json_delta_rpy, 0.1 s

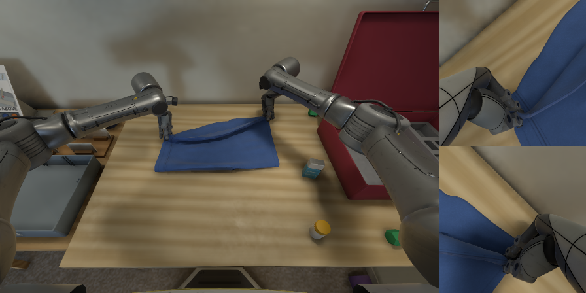R 770 -217 839, -42 -6 -91, 90 14 -42, 0, tips 17 41 135, 26 53 135, 8 53 136, -12 51 131. L 656 219 838, -46 0 -89, -89 0 46, 0, tips 17 -40 135, 26 -52 135, 8 -53 136, -11 -51 131. Base. Head 0 50. Camera 134 0 1409, 63 0 -77, 0 -100 0

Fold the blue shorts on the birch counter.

{"right": {"position": {"x": 2.1, "y": 0.8, "z": -1.5}}, "left": {"position": {"x": 1.7, "y": -0.8, "z": -1.1}}}
